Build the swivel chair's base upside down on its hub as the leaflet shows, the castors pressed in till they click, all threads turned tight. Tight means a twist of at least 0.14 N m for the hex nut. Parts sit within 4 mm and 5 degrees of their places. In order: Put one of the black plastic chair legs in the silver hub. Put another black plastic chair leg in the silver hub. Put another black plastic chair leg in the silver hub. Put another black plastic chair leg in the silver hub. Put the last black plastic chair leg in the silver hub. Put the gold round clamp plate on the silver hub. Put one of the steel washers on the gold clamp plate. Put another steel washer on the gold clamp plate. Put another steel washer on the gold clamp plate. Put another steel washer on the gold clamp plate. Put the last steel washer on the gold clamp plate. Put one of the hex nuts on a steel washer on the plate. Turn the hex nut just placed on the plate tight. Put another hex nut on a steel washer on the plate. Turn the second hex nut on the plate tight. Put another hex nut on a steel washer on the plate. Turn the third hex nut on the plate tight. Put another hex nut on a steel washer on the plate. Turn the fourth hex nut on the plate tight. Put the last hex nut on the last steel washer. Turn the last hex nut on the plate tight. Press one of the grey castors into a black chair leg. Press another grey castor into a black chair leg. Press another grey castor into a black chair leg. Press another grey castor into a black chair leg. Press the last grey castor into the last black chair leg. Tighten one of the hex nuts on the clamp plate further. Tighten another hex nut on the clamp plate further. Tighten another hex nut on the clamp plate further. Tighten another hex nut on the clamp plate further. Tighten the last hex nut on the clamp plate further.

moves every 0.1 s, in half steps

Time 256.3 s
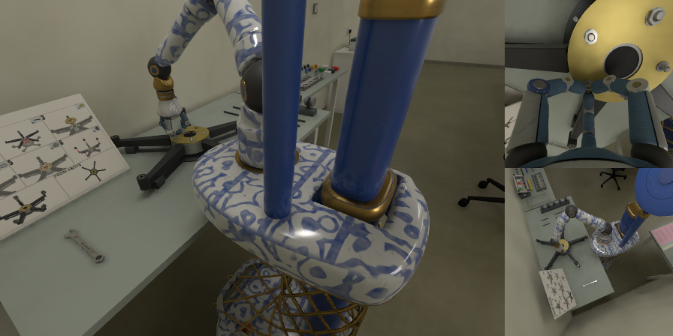C534 R421607468500600500589500455009t500487631i511505631m490506631e480492449

R500506500
R500506500
hold
R500502500
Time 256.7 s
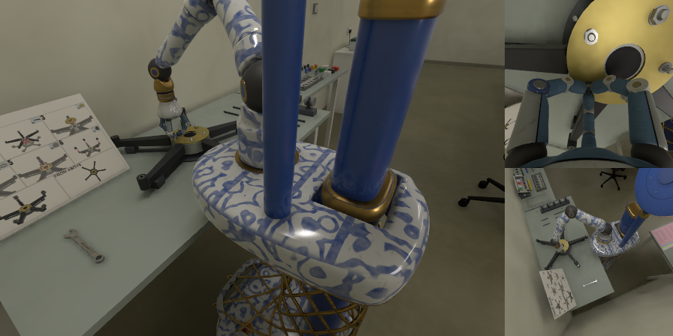C534 R421609468500600500589500455008t500487631i511505631m489506631e480492450

Ri497499498
hold
Rm504497498
hold
Rt500503498i495498497m505496496
R500504500t500506497i492496495m509494493
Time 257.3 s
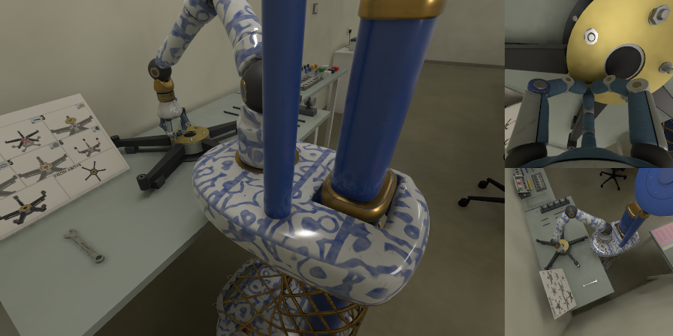C534 R421608468500600500589500455008t500488631i511505631m489506632e480492450

R500506500500514500500
R500506500500556500500
R500506500500594500500
R500506500500610500500
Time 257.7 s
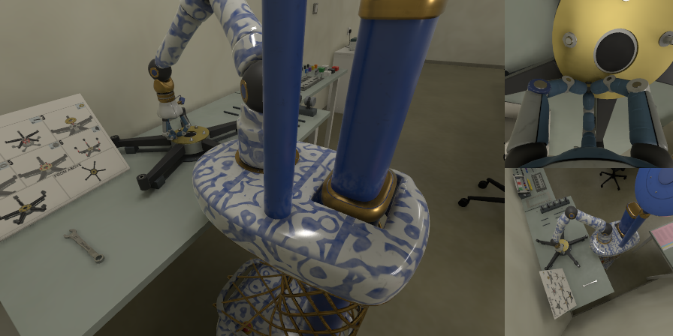C534 R421609468500600500568500427008t500488631i511505631m489506631e477491447

R501504502500614500500
R501504502500616500500
R501504502500616500500
R501504502500614500500
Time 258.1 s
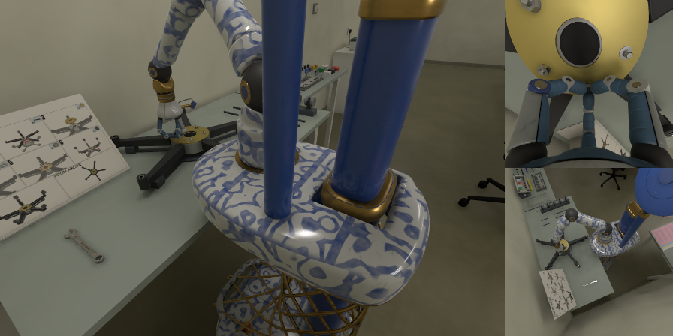C534 R421609468500600500483500401008t500488631i511506631m489506632e472488442

R501504502500616500500
R500504503500616500500
R500504503500614500500
R500504503501614502500
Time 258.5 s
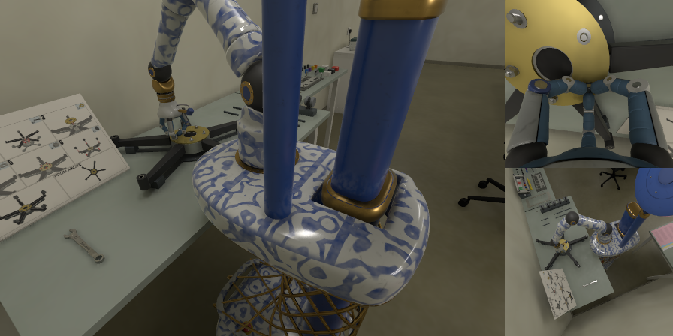C534 R421609468500600500416500446008t500488631i511506631m490506632e466486436

R500504503501616502500
R500502503500616500500
R500502503500614500500
R500502503500614500500
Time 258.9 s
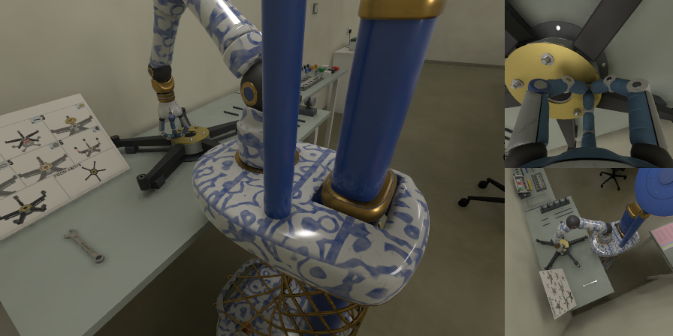C534 R421609468500600500403500525008t500488631i511505631m490505631e460485431

R500502503501616502500
R500502503501616502500
R500502503501616502500
R500502503500614500500
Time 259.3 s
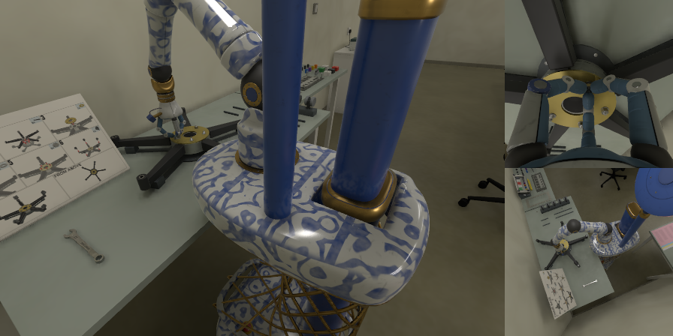C534 R421609468500600500453500588008t500488631i511505631m490505631e455485425

R500502503500614500500
R500502503501616502500
R500502503501616502500
R500502503501614502500
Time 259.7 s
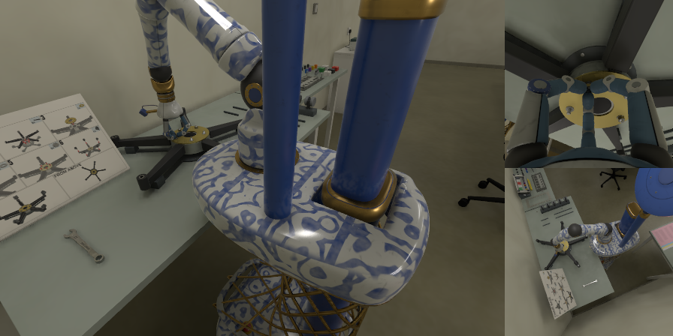C534 R421609468500600500533500594008t500488631i511505631m489505631e449487419

R500502503501614502500
R500502503500616500500
R500502503500616500500
R500502503501614502500
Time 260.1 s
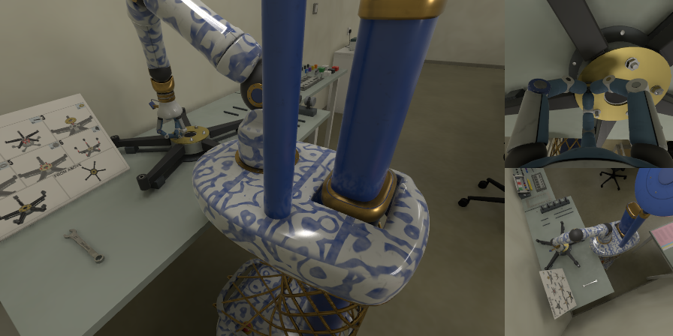C534 R421609468500600500587500549008t500488632i510505631m489505632e444490414

R500502503501614502500
R500500503500616500500
R500500503500616500500
R500500503501614502500
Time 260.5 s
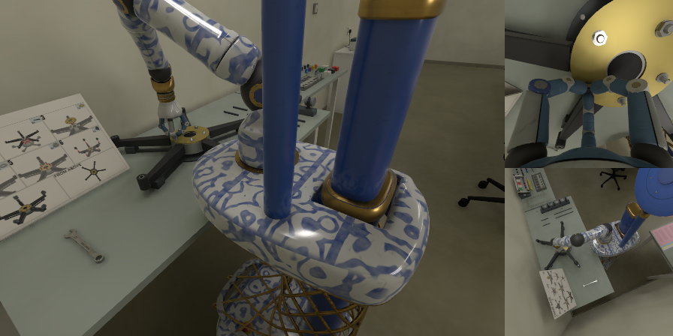C534 R421609468500600500592500460008t500488631i510506631m489506632e439493408

R500500503501616502500
R500500503500616500500t500505496m510495492e473530472
R500500503500602500500t500503498i495497497m507496495
R500500503500564500500t500501499i499499499m502499499
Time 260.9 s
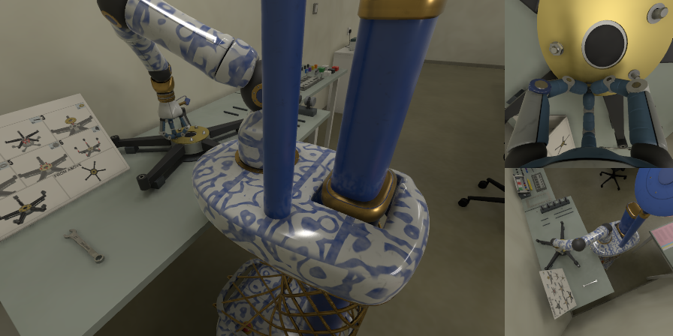C534 R421609468500600500540500408008t500489631i510506632m489506632e434498403

R500500503500514500500t500499500i501500500m499500500
R500502503500454500500t500498500i501501500m498500500
R500502503500408500500t500497501i502501500m498501500
R501500502500388500500t500496500i503501500m497501500
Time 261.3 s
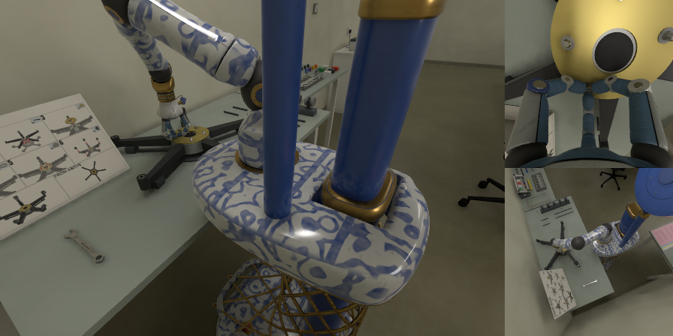C534 R421609468500600500564500423011t500487631i512507632m487506632e435497405

R500500500502384499500i503501500m497502500
R500500500502384499500
R500500500499386498500t500499500
R501500502499386498500t500499501m500501500e522484524
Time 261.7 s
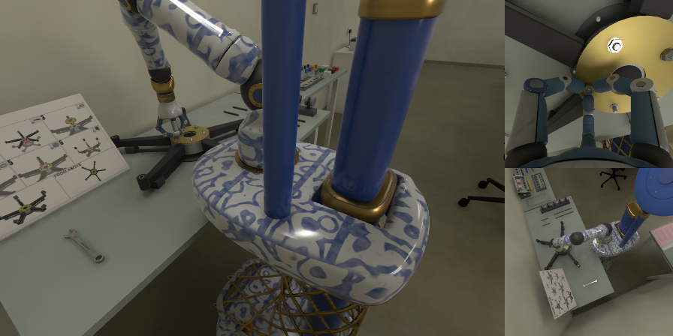C534 R420609468500600500600500507017t500484631i514508632m484508632e440492410

R501500502500384500500t500498501
R502500499500384500500i501501501
R500498500500386500500
R500500500500386500500
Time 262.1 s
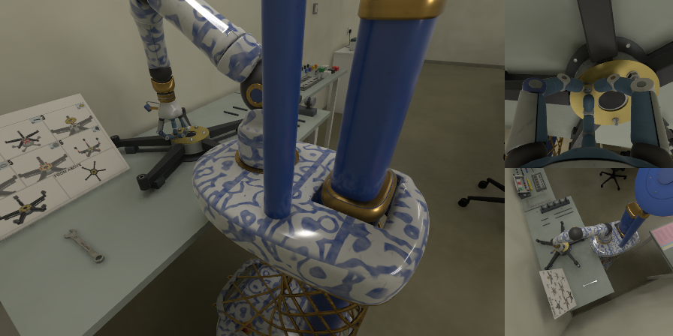C534 R420609468500600500561500579019t500482632i515509632m485509632e445489415

R500500500499386498500
R502500499500386497500
R500500500500386500500
R500500500500384500500
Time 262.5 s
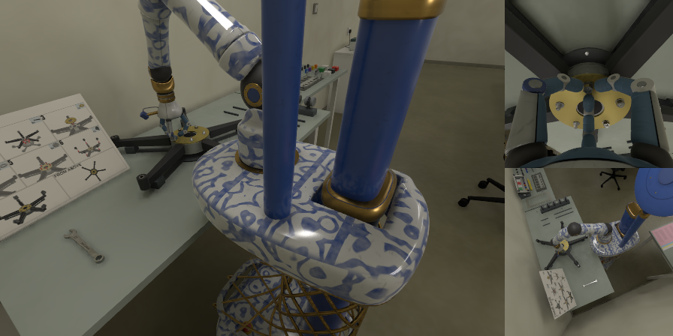C534 R420609468500600501493499600019t500482632i515509633m485509632e451486421

R500500500499384498500
R500500500499386498500
R500498500500386500500
R500498500500386500500
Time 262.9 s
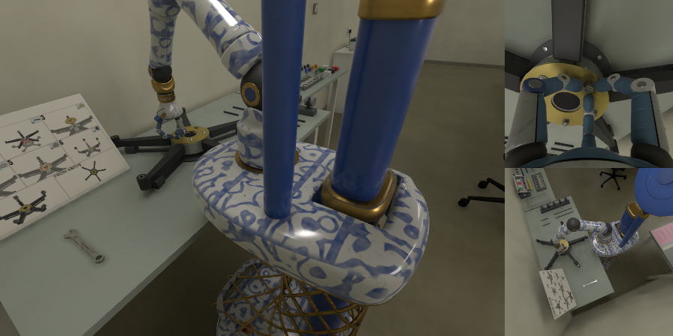C534 R420609468500600501415499553019t500482632i515509633m485509632e457485427

R502500499500386500500
R502502499499384498500
R500500500500384497500
R500500500502386499500
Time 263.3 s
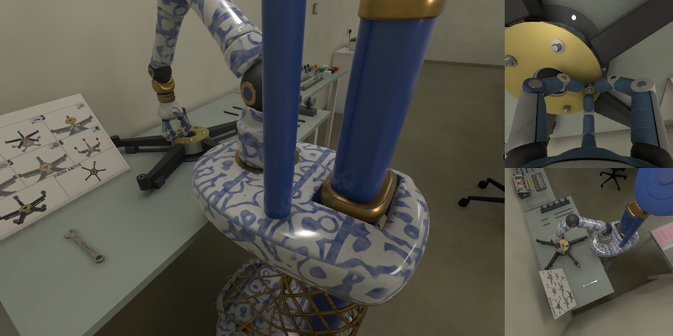C534 R420609468500600501404500472019t500482632i515509633m485509632e462485433

R500500500500386500500
R500500500499386498500
R500500500499386498500
R502500499499386498500
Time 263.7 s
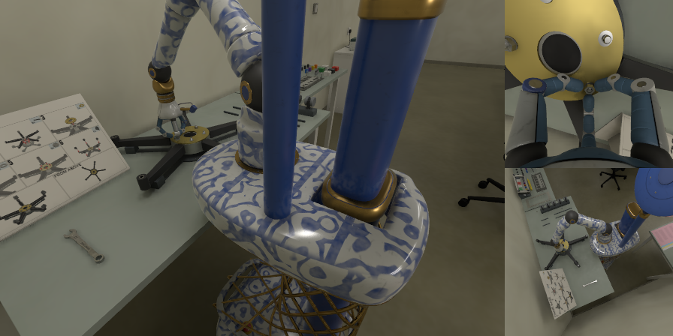C534 R420609468500600500456500410019t500482632i515509633m485509632e468487439

R502500499500386500500e523508523
R500500500500384500500
R499500498500384500500
R500502500500386500500
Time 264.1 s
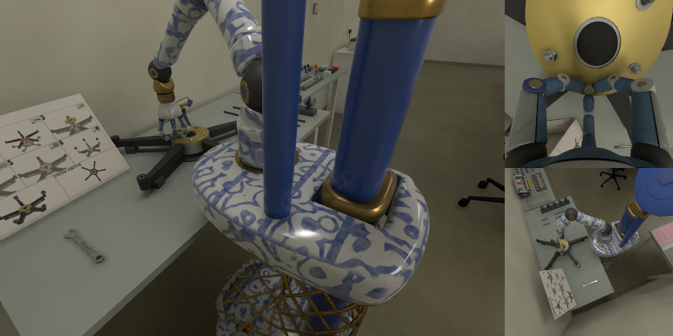C534 R420609468500600500538500408019t500482632i515509633m485509632e474489444

R500500500500386500500
R500500500499386498500
R502500499499400498500
R500500500500440500500
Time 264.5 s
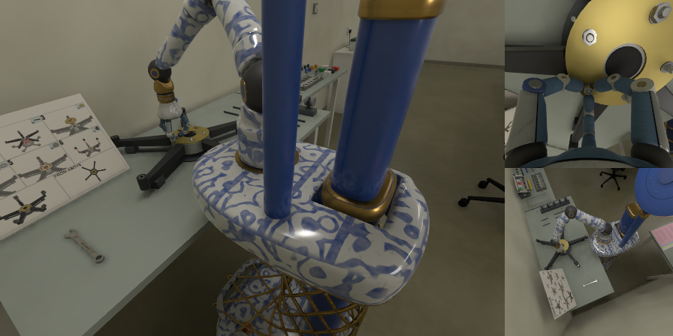C534 R421609468500600500591500458019t500482632i515509633m485509632e479493450

R500500500
hold
hold
Rt500504500i497498500m503498500
Rt500505500i496497500m504498500
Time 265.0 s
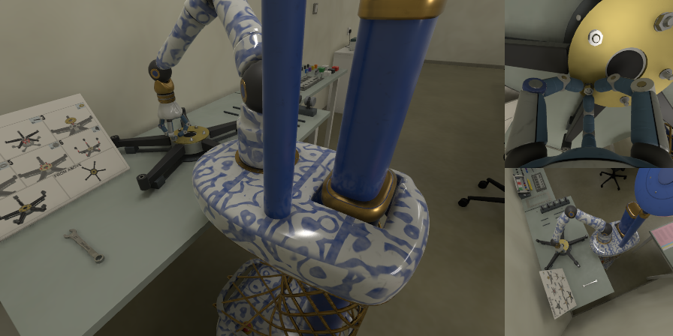C534 R421609468500600500592500461019t500482632i515509633m485509632e480493450

R502500499i496497500e505504504
Rt500504500i496497500m504498500e505504504
Rt500500499i498499499m501499499
Rt500510493i486493489m514492489
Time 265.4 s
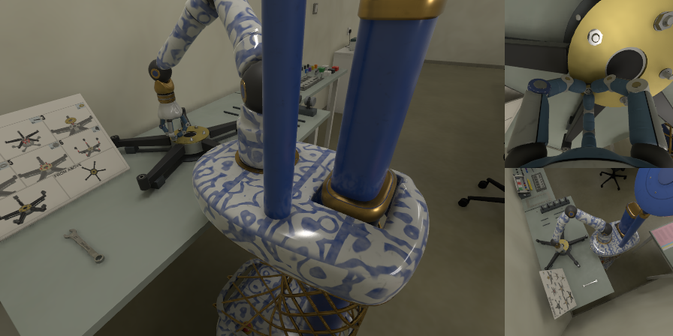C534 R421609468500600500592500461011t500486633i512506633m488507633e480494451

Rt500518485i476487475m523487476
Rt500522481i472485468m527484469
R500498500500514500500i474485470m526485470e501500502
R499496498500554500500t500520483i475485471m526486471
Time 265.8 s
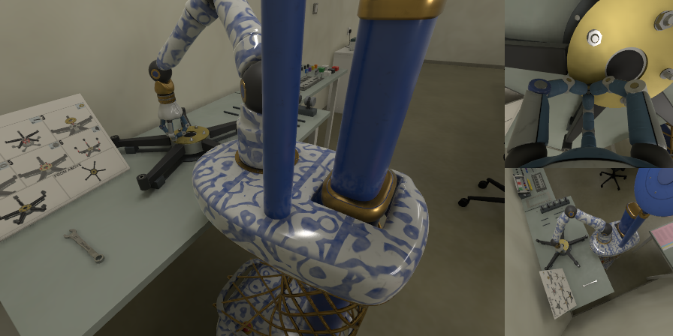C534 R421610468500600500591500458006t500489630i509506630m490505630e480494451

R499496498500594500500i475484472m527486472
R500496500501612502500
R500496500501614502500
R500496500500614500500
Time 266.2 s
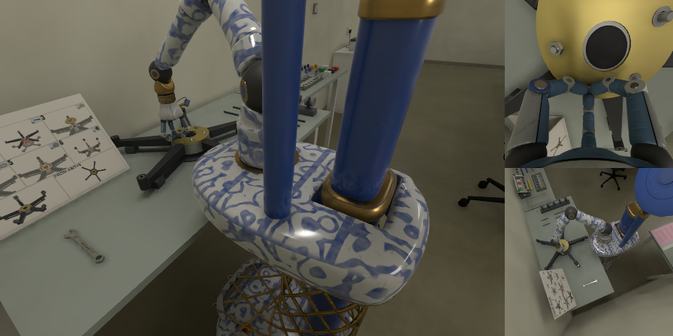C534 R421610468499600500539500408006t500489630i509505631m490505631e476490446

R500496500500616500500
R500496500500616500500
R500494500500614500500
R501494502501614502500
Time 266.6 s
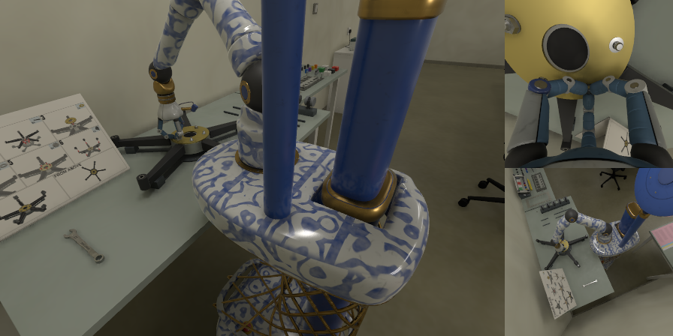C534 R421610468500600500467500406006t500489630i509505631m490505631e470488441

R501494502501614502500
R501494502500614500500
R501494502500614500500
R501494502500614500500
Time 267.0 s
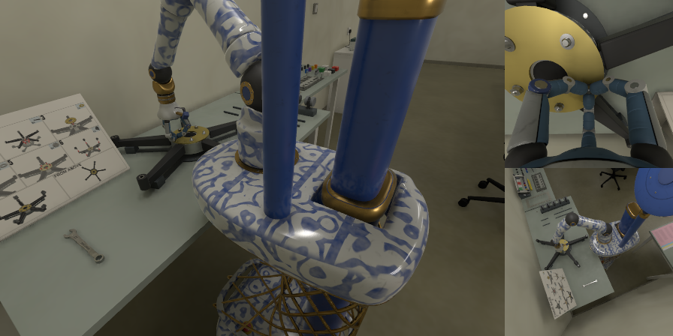C534 R421610468500600500405500470006t500489630i509505631m490506631e464486435

R501494502501616502500
R501494502501614502500
R501494502500614500500
R501494502498614501500
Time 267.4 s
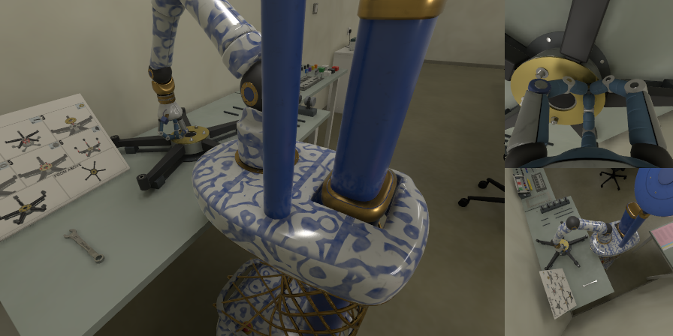C534 R421610468500600500414500551006t500489631i509505631m490505631e458486429

R501494502501614502500
R501494502501614502500
R501494502500614500500
R501492502500614500500
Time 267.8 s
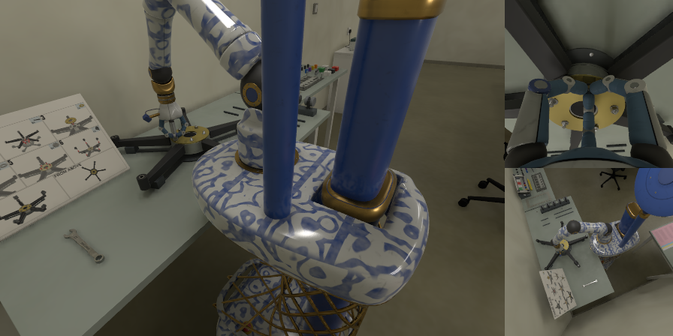C534 R420610468500600500470500595006t500489631i509505631m490505631e453486424

R501492502501614502500
R501492502501616502500i474485470m526485470
R501492502501614502500
R501492502500614500500
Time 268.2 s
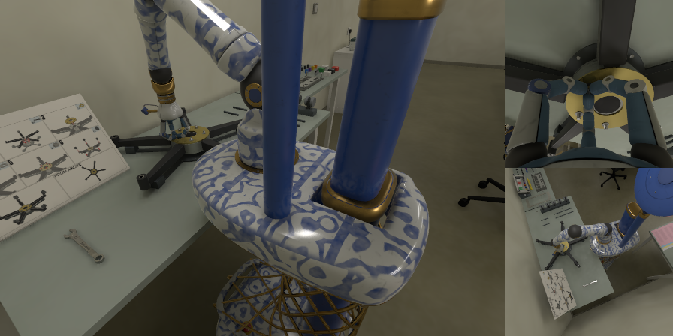C534 R421610468500600500559500581006t500489631i509505631m490505631e447488418

R501492502500614500500
R501492502501614502500
R501492502501614502500
R501492502500614500500
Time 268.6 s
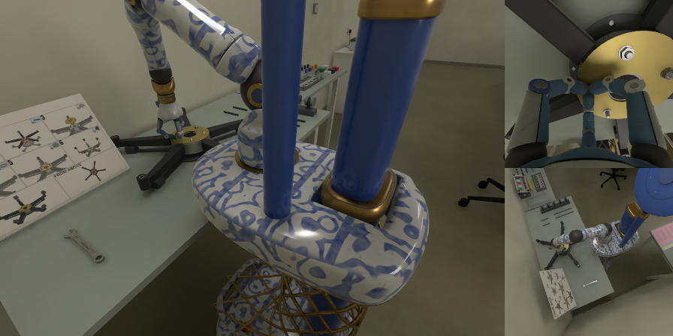C534 R421610468500600500599500511006t500489631i509505631m490505631e442491412

R501492502500614500500
R501492502501616502500
R500490503501616502500
R500490503500614500500e474526470
